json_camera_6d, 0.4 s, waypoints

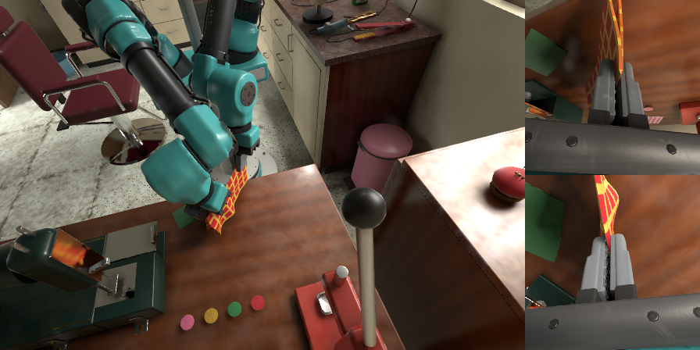R -106 69 592, 19 40 90, 93 23 -30, 3. L -59 -29 663, 0 79 61, 93 23 -30, 3. Camera 599, -11 -62 -78
{"right": {"position": [-0.106, 0.069, 0.592], "rotation": [0.326, -0.889, 0.321, 0.926, 0.230, -0.300], "gripper": 0.003}, "left": {"position": [-0.059, -0.029, 0.663], "rotation": [0.376, -0.567, 0.733, 0.927, 0.226, -0.300], "gripper": 0.003}}

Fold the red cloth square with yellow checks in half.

{"right": {"position": [-0.082, 0.079, 0.601], "rotation": [0.253, -0.898, 0.361, 0.953, 0.166, -0.254], "gripper": 0.004}, "left": {"position": [-0.047, -0.022, 0.675], "rotation": [0.292, -0.576, 0.764, 0.956, 0.156, -0.248], "gripper": 0.004}}
